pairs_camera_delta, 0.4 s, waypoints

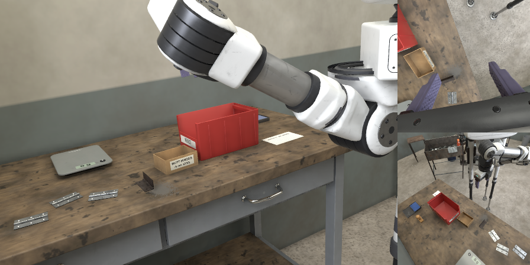R -19 -145 847, 23 94 24, 36 15 -92, 81. Camera 413, -9 -95 -29

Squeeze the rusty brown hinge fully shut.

position x=-46 y=+39 z=+18 rotation rx=-3.3 ry=-13.4 rz=-6.2 grip=-9
